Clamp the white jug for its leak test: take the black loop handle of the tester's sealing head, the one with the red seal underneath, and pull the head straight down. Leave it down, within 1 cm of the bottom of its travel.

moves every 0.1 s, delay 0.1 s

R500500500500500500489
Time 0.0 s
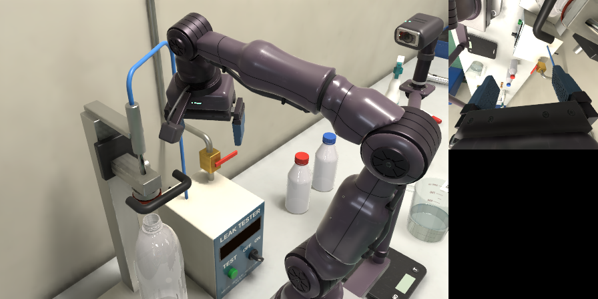C534 R491595397508597522402504520094e547566345

R499502496499502503500
R498504490498505509476
R495507482497509515500
R492508476495512520481
R489509474494513523500
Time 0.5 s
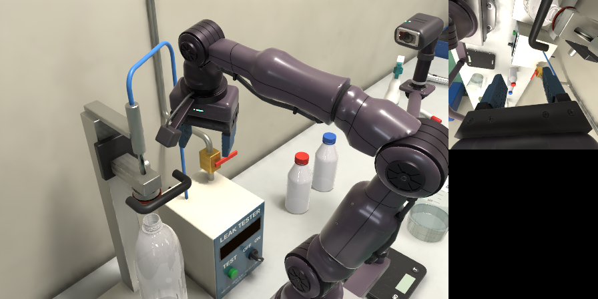C534 R490597392495598519405489530053e551567342

R486510475494514524487
R483512479494514524500
R480515483494514524500
R482514488495512520500
R487511494497509515500e506510487
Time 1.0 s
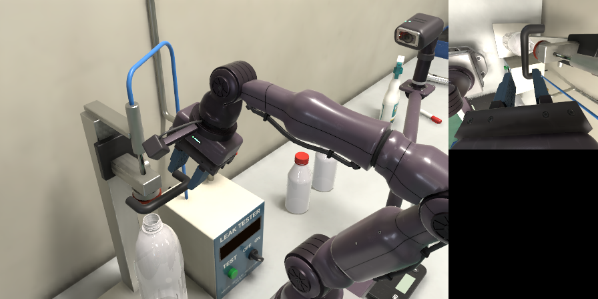C534 R480605380454588514431455557032e562576329

R493507498498505509500e503506491
hold
hold
R499501500500500500500
R493510502
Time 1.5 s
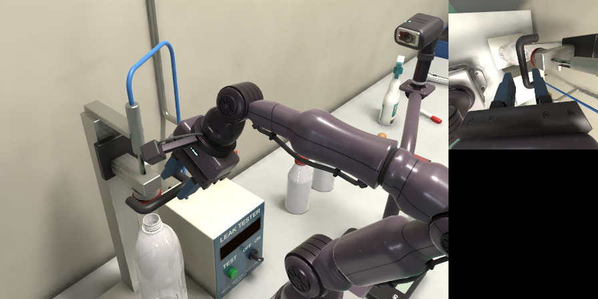C534 R478607379448584515438451561032e562578327

R488520504
R486523504
R487520503
R491515503
R495510502
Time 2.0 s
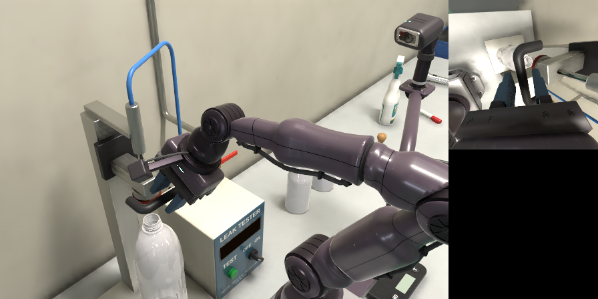C534 R472617381448584515438451561032e559574331

hold
R499501500
hold
R500500500500500500468
hold
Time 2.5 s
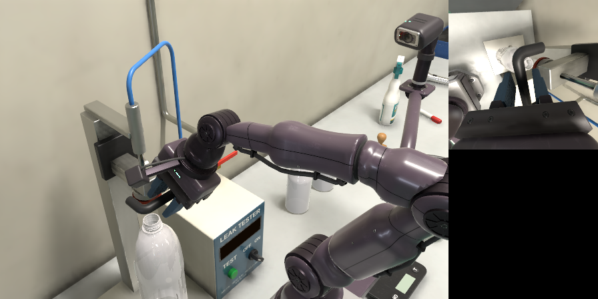C534 R471618381448584515438451561019e558574331

hold
hold
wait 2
R501506499
R501513499
R501520499
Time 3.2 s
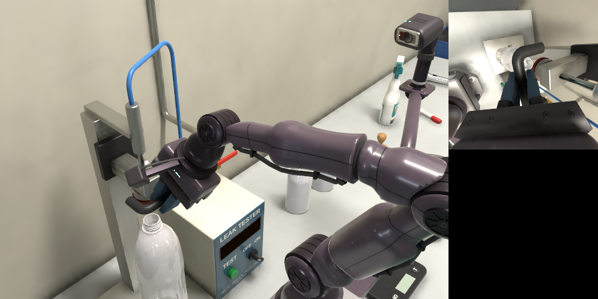C534 R471619381448584515437450560016e558574332

R501524499
R501524499e497498501
R501522499
R501519499
R501515499
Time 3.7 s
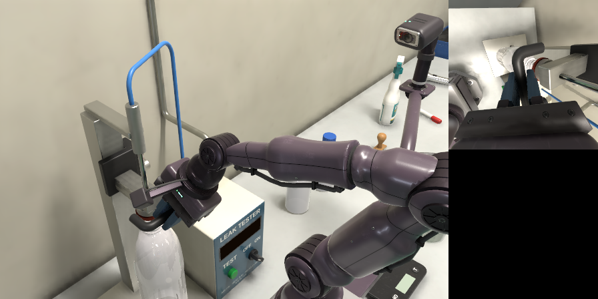C534 R471630381448584515437450560016e557572334

R501511499
R500505499
hold
hold
R500501500499501500516
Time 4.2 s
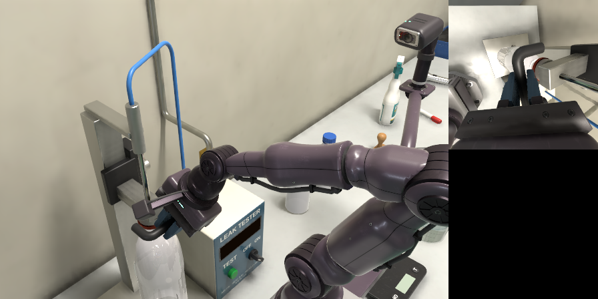C534 R471633381448584515437450560016e557572335

R500500500
R501497500
R503493499
R509484497
R515475495500500500528
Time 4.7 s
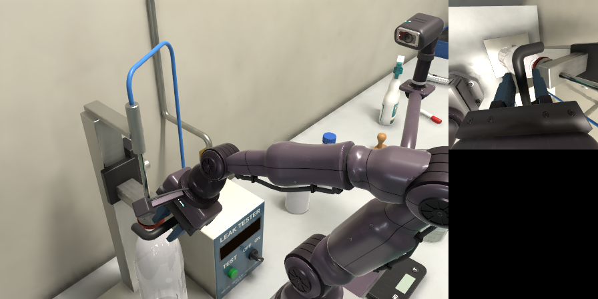C534 R472631381448584514437451561032e559574332

R520469494
R521466494500500500540e515519480
R519470495500500500534
R514477496
R508488497
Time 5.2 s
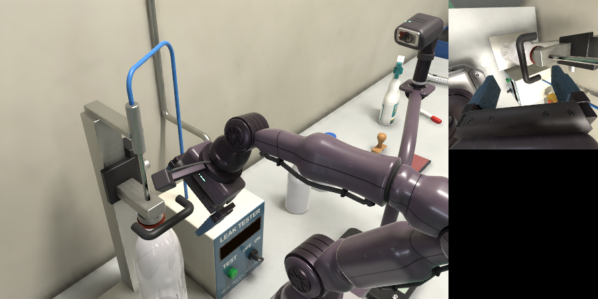C534 R481617378448584515438451561094e566581325

R503496499
hold
hold
hold
hold
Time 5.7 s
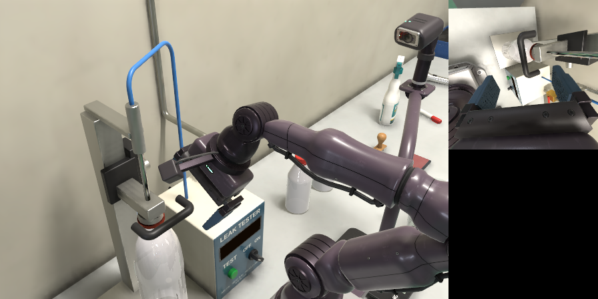C534 R483613378448584515438451561094e567582324

hold
hold
hold
hold
hold
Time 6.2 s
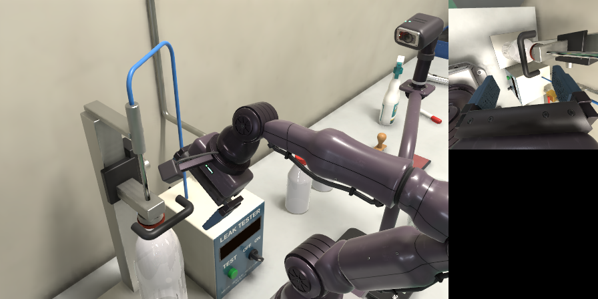C534 R483613378448584515438451561094e567582324

done
